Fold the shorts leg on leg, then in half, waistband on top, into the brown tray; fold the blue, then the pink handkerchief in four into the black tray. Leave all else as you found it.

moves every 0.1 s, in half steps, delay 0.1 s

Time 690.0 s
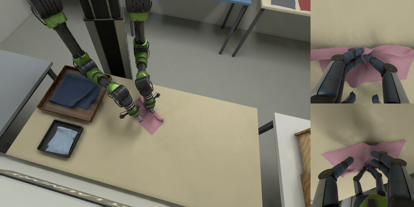C562 R481739354517598512443500582040t500471646i512528647m488528647e401703421 L499750371498600500557501418000t500511645i512495646m488496646e483710470

L498506504
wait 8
L499504503
hold
hold
L499498503500500500500
hold
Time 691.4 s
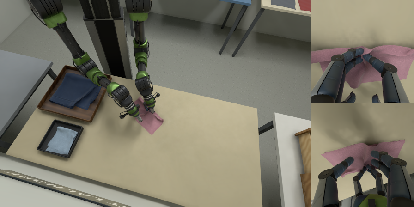C562 R481739354517598512443500582040t500471646i512528647m488528647e401703421 L499750371499600500557501418000t500511645i512495646m488496646e483710470

L501492504
L502486506t500475485
L503480508
L504478509m500519490
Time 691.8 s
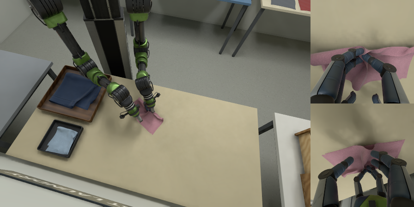C562 R481739354517598512443500582040t500471646i512528647m488528647e401703421 L499749371499600500557501418000t500508644i512496646m488497645e483710470

L504478509
L507478510
L507480510
L506482513
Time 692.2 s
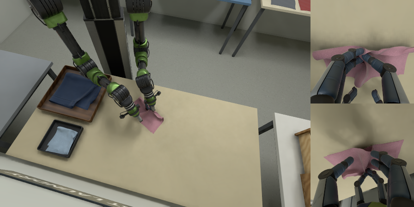C562 R481739354517598512443500582040t500471646i512528647m488528647e401703421 L500746372499600500557501418000t500508644i512496646m488497645e483710471

L507482514
L507482514
L508486512
L507490510
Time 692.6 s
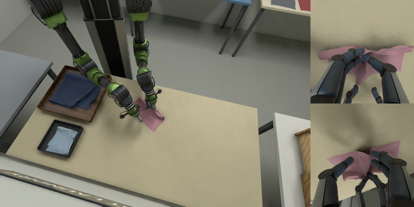C562 R481739354517598512443500582040t500471646i512528647m488528647e401703421 L502743374498600500557501418000t500508644i512496646m488497645e483710472

hold
L501496504
hold
hold
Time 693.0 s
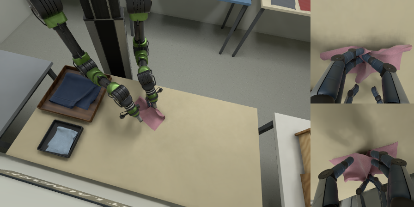C562 R481739354517598512443500582040t500471646i512528647m488528647e401703421 L503742376498600500557501418000t500508644i512496646m488497645e482710472

hold
R501500504
R500500507499502498500 L498498501498500501500
R500498512499500498500 L498498501498498501500
R500498514 L499498503498496504500
R502496518500496500500 L499498503498496504500
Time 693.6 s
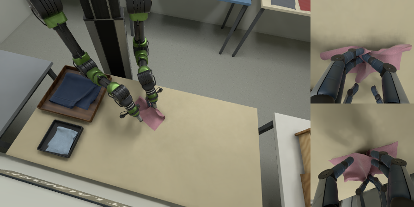C562 R481739355517598512443500582040t500471646i512528647m488528647e401704422 L503742375498600500557501418000t500508644i512496646m488497645e482710472

R503498519500496500500 L499498503496494505500
R504498521500494500500 L498498501495494503500
R507500522 L498498501495494503500
R507502522500496500500 L499498503495496503500
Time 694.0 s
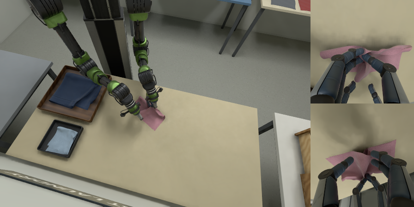C562 R482739358517598512442500581040t500471646i512528647m488528647e401704423 L503742376496600498559501420000t500508644i512496646m488497645e482710473

R507504522500496500500 L499498503496496505500
R507506522500496500500 L499498503496496505500
R508508519500496500500 L498498501496494505500
R507512514500496500500
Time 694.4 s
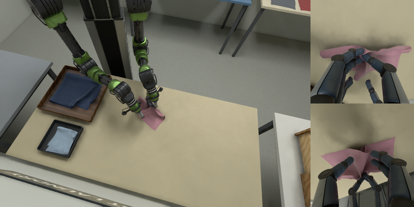C562 R483740361517598512440500580040t500471646i512528647m488528647e400704424 L503742376493600495561500421000t500508644i512496646m488497645e482710474

R507514510500496500500
R505516504500496500500 L499498503498498501500
R506518501500496500500
R508518497
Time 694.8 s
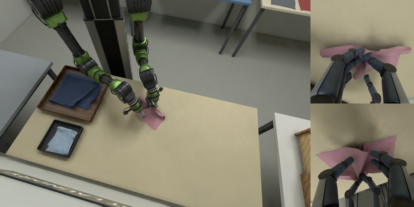C562 R484742363516598513438500578040t500471646i512528647m488528647e401705425 L503742375492599494563500422000t500508644i512496646m488497645e481710474

R507516496
R507514493
R508512490
R509512489
